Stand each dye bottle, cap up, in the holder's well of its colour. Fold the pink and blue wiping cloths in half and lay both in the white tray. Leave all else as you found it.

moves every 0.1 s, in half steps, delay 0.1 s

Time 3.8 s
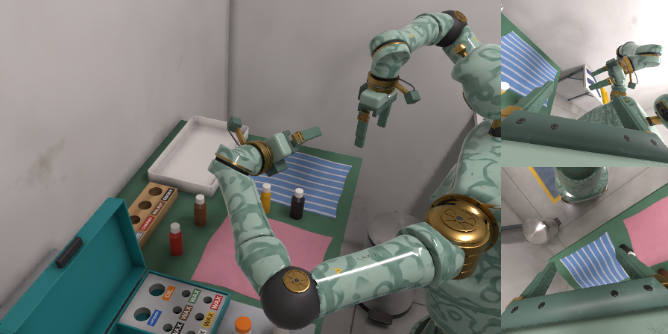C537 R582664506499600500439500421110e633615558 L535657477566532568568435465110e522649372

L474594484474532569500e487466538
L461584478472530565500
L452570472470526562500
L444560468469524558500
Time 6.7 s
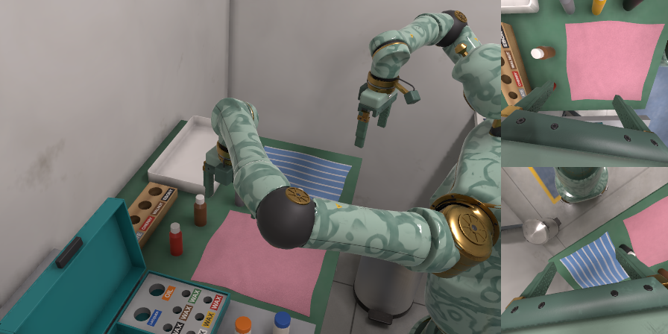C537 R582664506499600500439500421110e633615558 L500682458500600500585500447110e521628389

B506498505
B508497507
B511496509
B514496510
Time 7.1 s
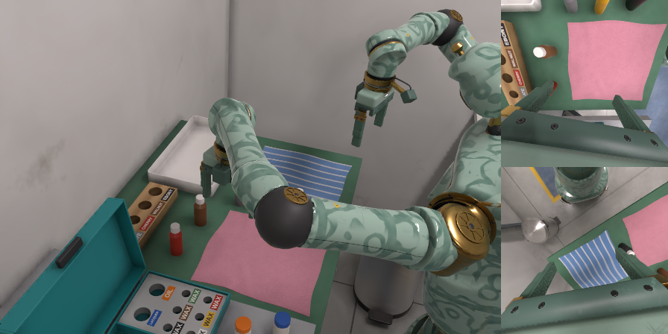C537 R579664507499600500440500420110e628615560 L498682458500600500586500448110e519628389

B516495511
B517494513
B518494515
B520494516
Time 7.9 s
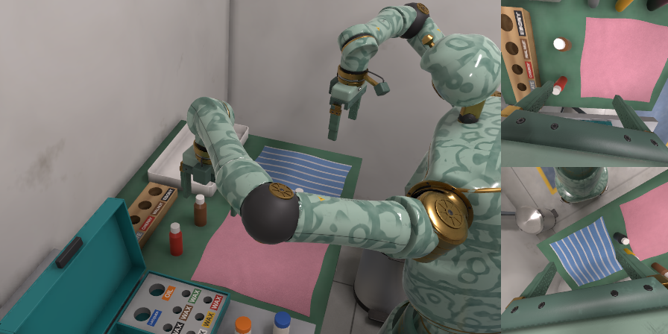C537 R563664514499600500447500415110e607615571 L486682459500600500590500455110e514628392

B523493518
B524493518
B524492518
B523492517
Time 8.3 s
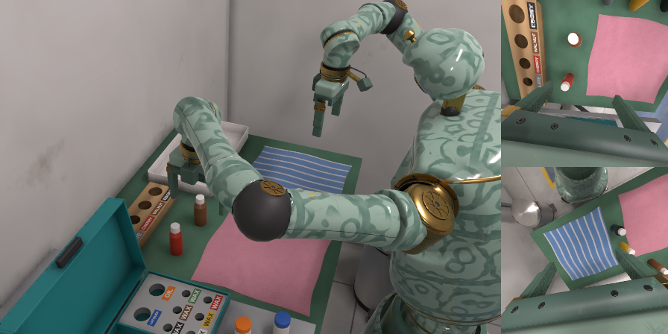C537 R553664518499600500451500413110e595615577 L479682458500600500592500460110e510628393

B521493517
B520494516
B519494515
B518494513
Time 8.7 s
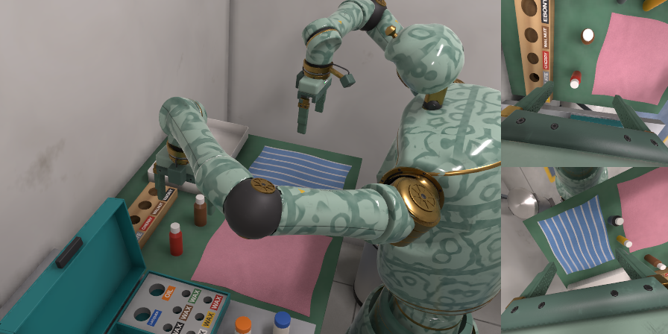C537 R544664520499600500456500410110e583615582 L473682457500600500594500465110e507628394

B515495512
B513496510
B511496508
B509497507
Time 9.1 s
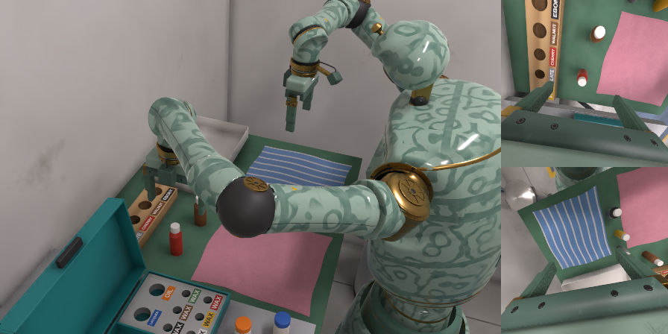C537 R538664522499600500458500409110e575615584 L469682457500600500595500468110e505628394

B506498505
B504499503
hold
hold
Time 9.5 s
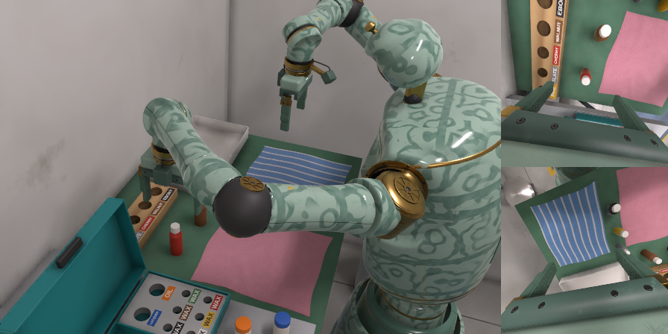C537 R535664523499600500460500408110e572615585 L467682457500600500595500469110e504628394

hold
R503500501500502500460 L502502499500500500460
R503504505500508500460 L503518498500500500460
R508508512500514500460 L503534498500500500460
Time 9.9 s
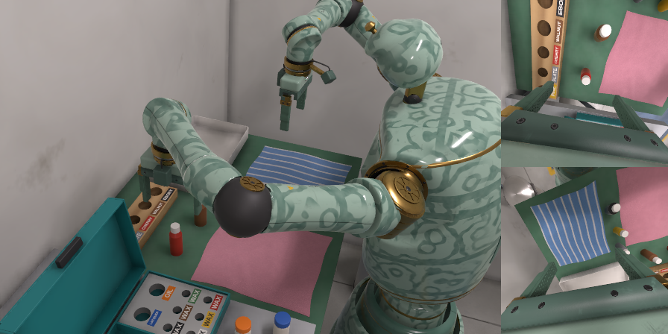C537 R535664523500600500459500409080e572615586 L467683457500600500595500469086e504629394

R512514518499524498468 L505544497500500500485
R517518525497532499500 L505542497
R519520528497538499500 L503526498
R519520528499538498500
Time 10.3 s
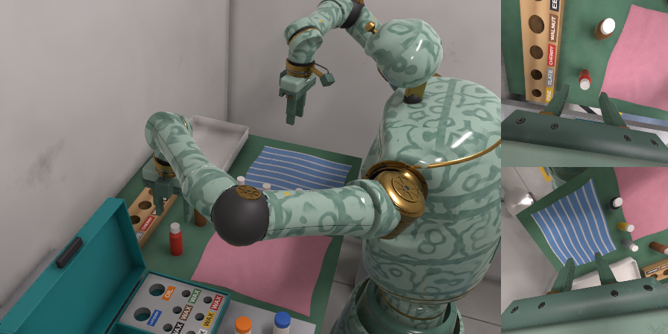C537 R538668527500600498442499418038e576618591 L468691456500600500595500469056e503633393

R519520528499538498500
R519522528499538498500
R518522529499538498500
R518522529499538498500
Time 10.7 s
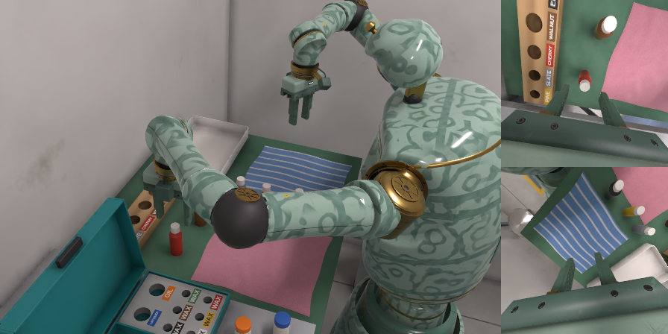C537 R541672533500600497422498437038e581623597 L468691456500600500595500469056e503633393

R519520528497538499500
R519520528497538499500
R518520526499538498500
R519522528499538498500
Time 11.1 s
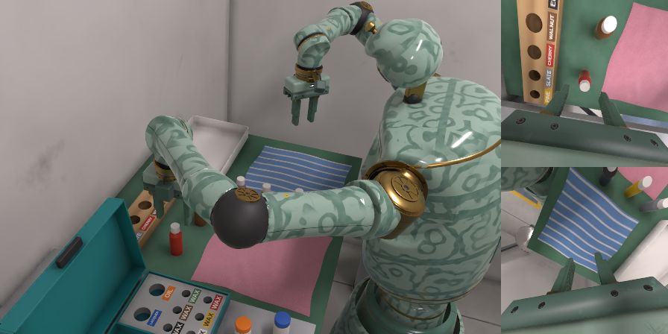C537 R545677539500600495408498461038e587627602 L468691456500600500595500469056e503633393

R518522529500538500500
R518522529499538498500
R518520526499538498500
R516520527499538498500
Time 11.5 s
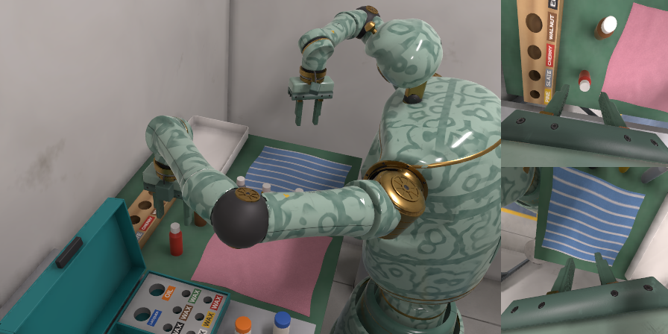C537 R548682545499600494401499488038e593632607 L468691456500600500595500469056e503633393

R519522528499538498500
R519522528499536498500
R518520529499538498500
R516518527497536499500
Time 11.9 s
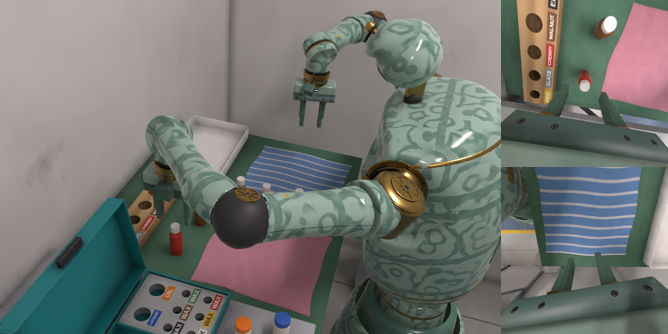C537 R552686551499600493401500515038e601636610 L468691456500600500595500469056e503633393

R515516521500528500500
R510512515500520500500
R505506507
R502500503500504500500
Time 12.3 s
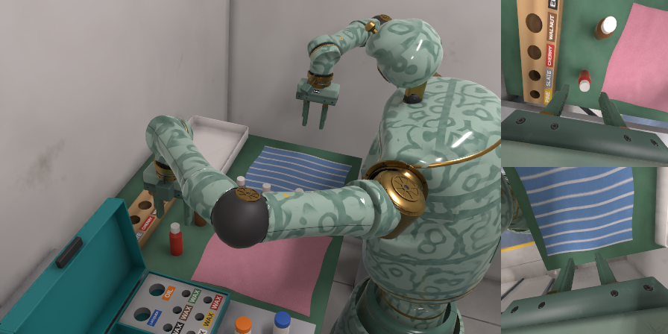C537 R554689555497600492406500534038e606639612 L468691456500600500595500469056e503633393

hold
R502498499
L502502499
L501518502
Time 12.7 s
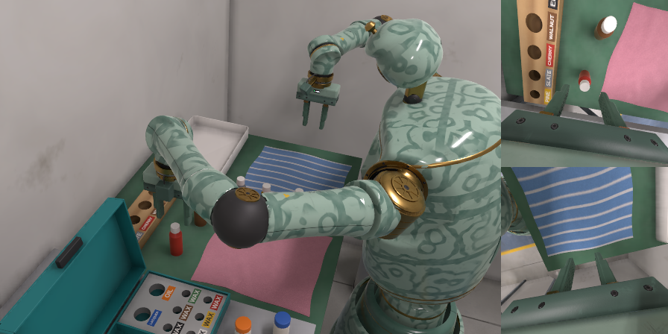C537 R554689555497600493406500534038e606639612 L468692456500600500595500469056e503633393

L502536503
L502552503
L501560502
L500556500
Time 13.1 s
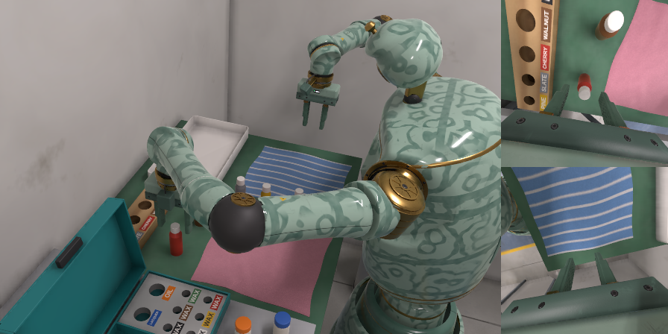C537 R554689555497600493406500534038e606639612 L468702457500600500595500469056e502637394

L502542499
L502522499
hold
L500500500
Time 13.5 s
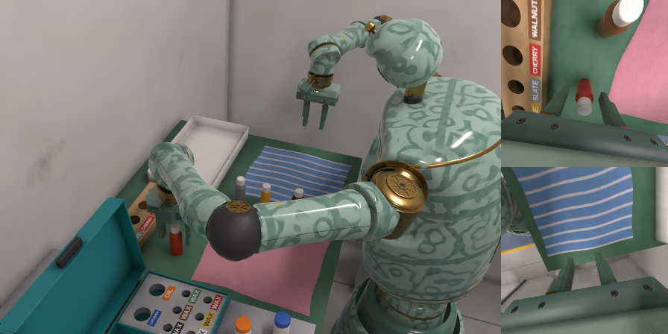C537 R554689555497600493406500534038e606639612 L468708457500600500595500469056e502640394

L500498500500500500460
L500498500500500500460
L502498499500500500462
hold
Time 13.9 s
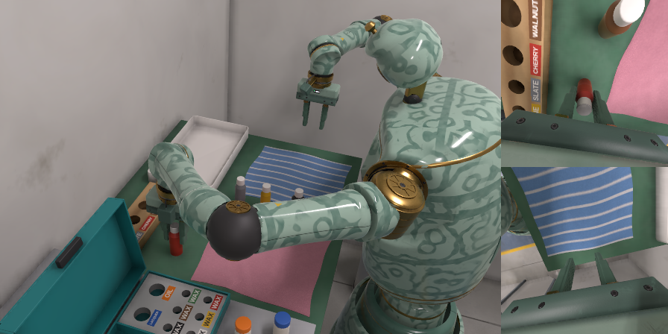C537 R554689555497600493406500534038e606639612 L468708457500600500595500469028e502640394

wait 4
L501482502
L501462502
L493436505
L485426510
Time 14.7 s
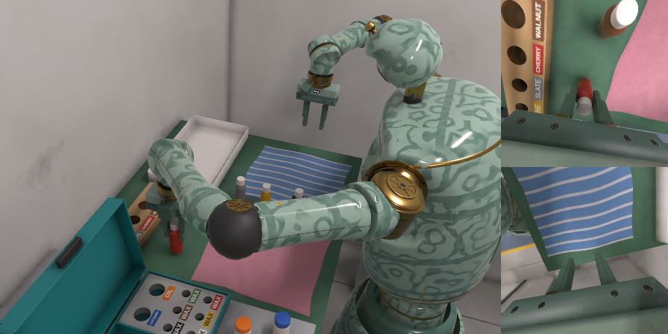C537 R554689555497600493406500534038e606639612 L468703457500600500595500469028e502637394

L460440527
L436468544
L421490554
L418498554499500503500
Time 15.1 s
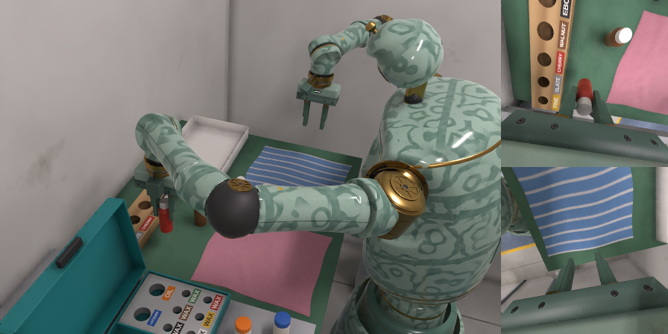C537 R554689555497600493406500534038e606639612 L458692463501600500595499469028e498633407

L421502552
L427506550
L449518535
L471526518
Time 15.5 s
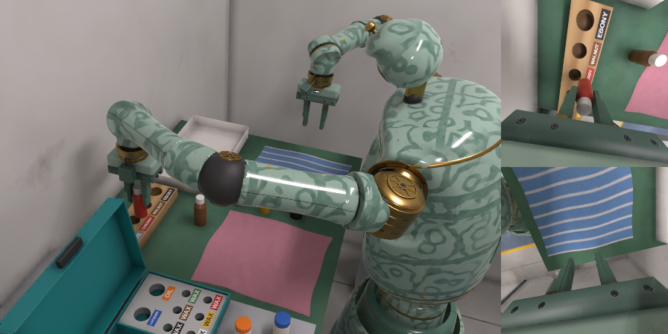C537 R554689555497600493406500534038e606639612 L443693474501600500595499469028e495636427

L489522505
hold
hold
hold
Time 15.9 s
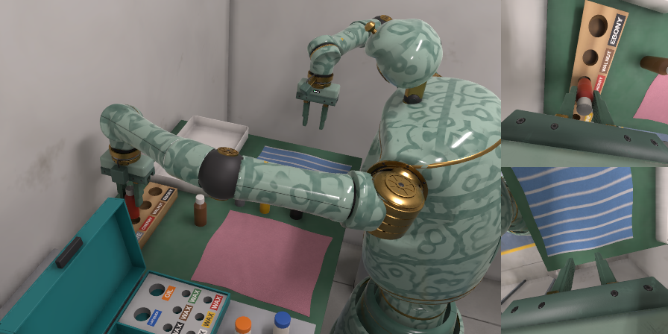C537 R554689555497600493406500534038e606639612 L440697476500600500595500469028e495638428

L501508497
L499518496
L501526497
L500530500
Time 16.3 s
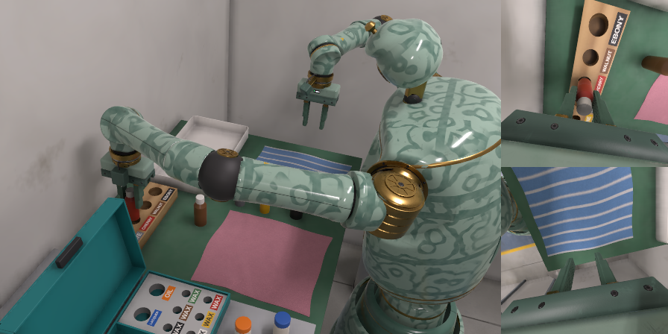C537 R554689555497600493406500534038e606639612 L440700475500600500595500469028e495640428

L500530500
L502528499
L502516499
hold
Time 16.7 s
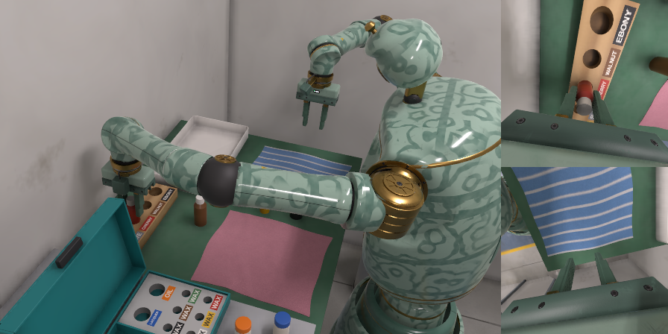C537 R554689555497600493406500534038e606639612 L440706475500600500595500469028e495643428

hold
R500500500
L502502499500500500528
hold
hold
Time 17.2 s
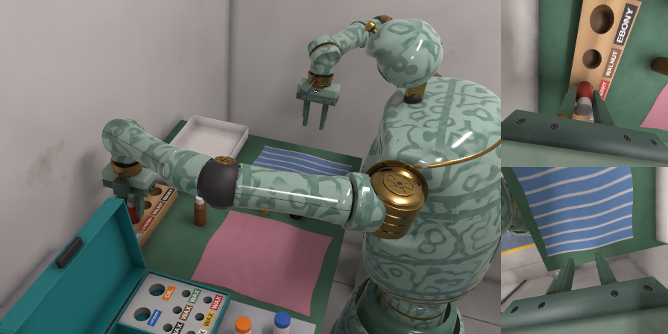C537 R554690555497600493406500534038e606639612 L440706475500600500595500469054e494643428

hold
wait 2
L500478500
L503456501
L508430502
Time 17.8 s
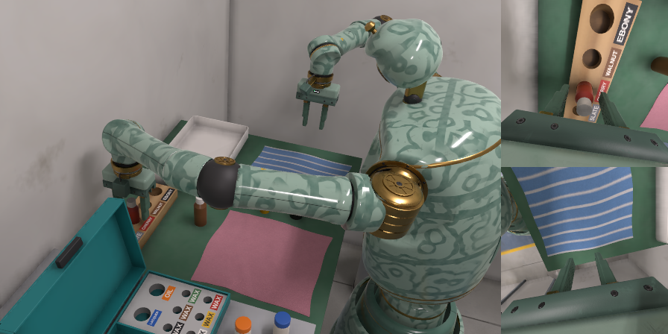C537 R554690555498600493406500534038e606639612 L440704475500600500595500469056e495641428

L522418504
L553438510
L583466515
L602490517
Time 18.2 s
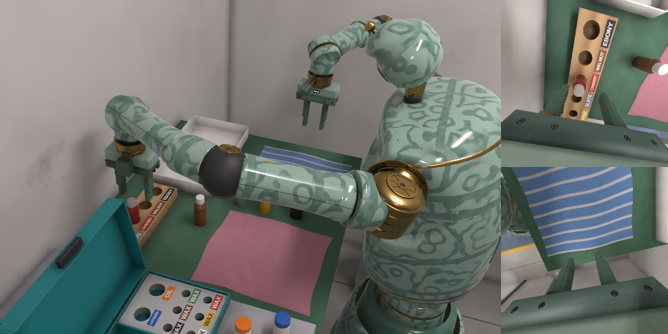C537 R554690555497600492406500534038e606639612 L448690477499600500595501469056e496633421

L608500520
L611506521
L603506519
L585506514
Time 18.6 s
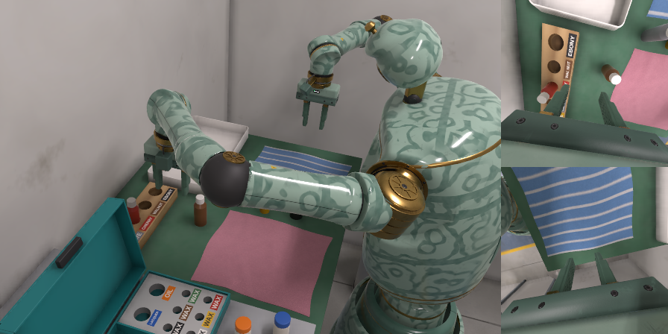C537 R554690555498600492406500534038e606639612 L469690481499600500595501469056e498631413

L561504511
L533502506
hold
hold
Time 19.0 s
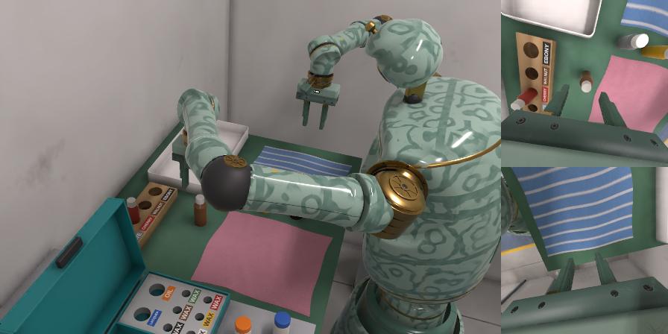C537 R554689555497600492406500534038e606639612 L480691482499600500595501469056e498631412

hold
L502518499
L503538498
L502556496
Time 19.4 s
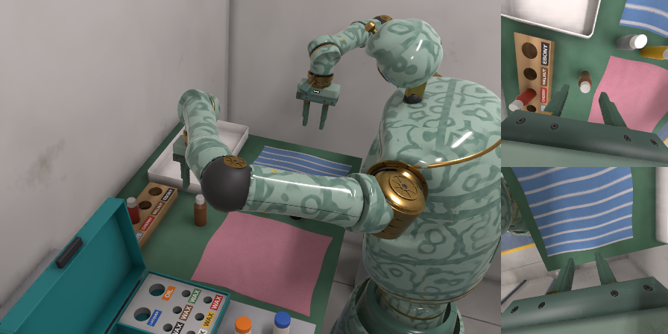C537 R554689555497600493406500534038e606639612 L480694482500600500595500469056e497633412

L501562497
L502556499
L502546499
L502526499
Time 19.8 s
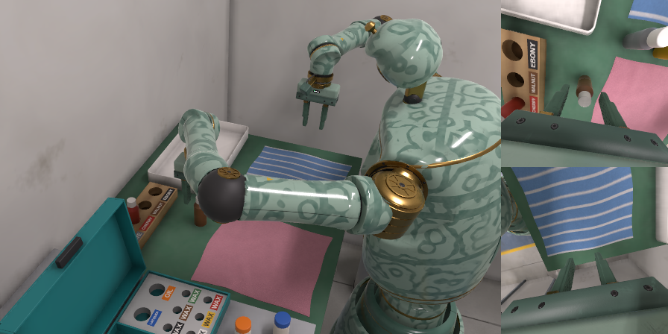C537 R554689555497600493406500534038e606639612 L480706482500600500595500469056e496640413

hold
hold
L500498500500500500460
L500498500500500500460
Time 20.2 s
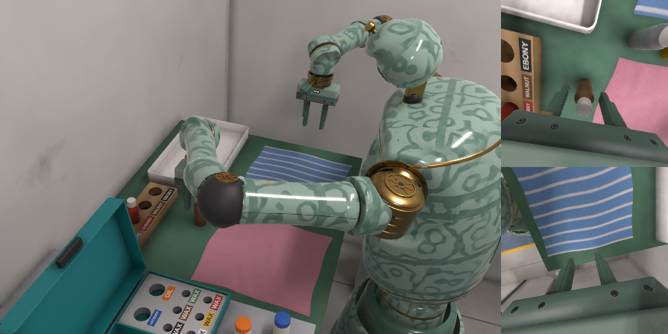C537 R554689555497600493406500534038e606639612 L480708482500600500595500469056e496640413

L502498499500500500460
L502498499500500500490
L500498500500500500490
L500498500500500500490
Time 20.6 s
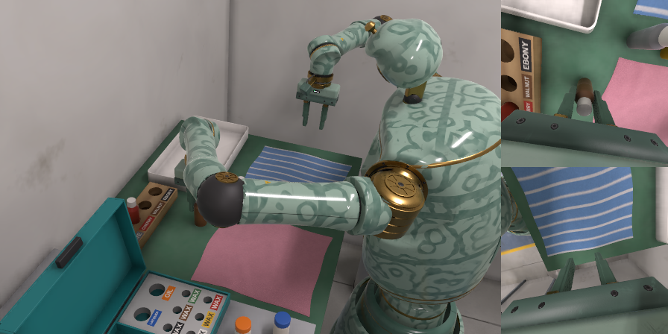C537 R554689555497600493406500534038e606639612 L480708482500600500595500469030e496640413

hold
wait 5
L502480499
L500460500
L492434503
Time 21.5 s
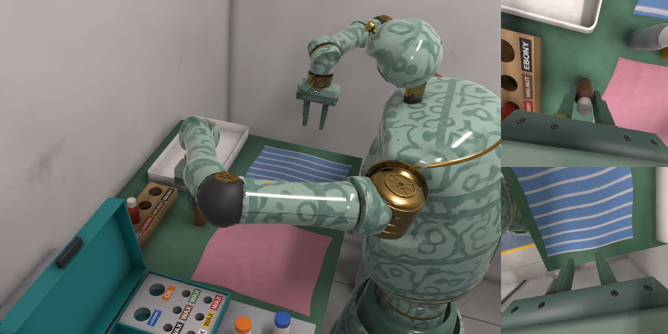C537 R554690555498600493406500534038e606639612 L480705482500600500595500469030e496638412

L477422506
L446440510
L418472515
L402494516
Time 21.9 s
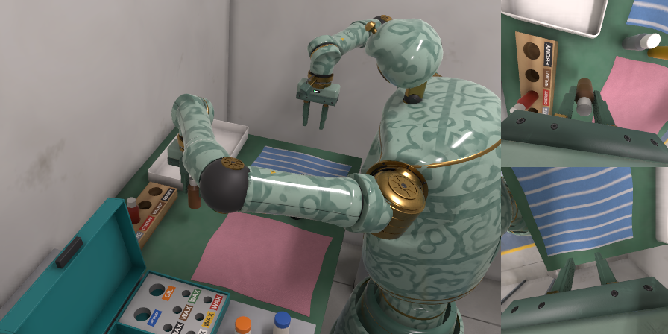C537 R555689555497600493406500534038e606639612 L472693484501600500595499469030e497633417

L399500519
L399502519
L408506517
L435518511
